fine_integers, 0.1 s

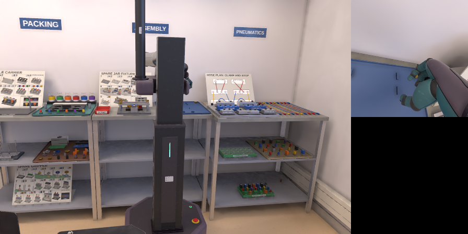R 673 -233 115, -1 1 -100, 87 -49 -1, 22, tips 15 21 124, 15 73 125, 7 43 74, -10 40 66, -21 39 60. Base. Camera -1489 189 472, 96 -15 -25, -15 -99 3
67329,-23263,11492,-27026,-15839,29,2206,1516,2093,12435,1503,7267,12525,666,4330,7439,-981,3995,6582,-2148,3930,5964,0,0,0

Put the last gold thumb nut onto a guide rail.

71838,-31137,10566,-27600,-14910,-68,2204,1530,2079,12435,1499,7265,12522,664,4333,7452,-985,3991,6563,-2117,3893,5933,2,-7,-4
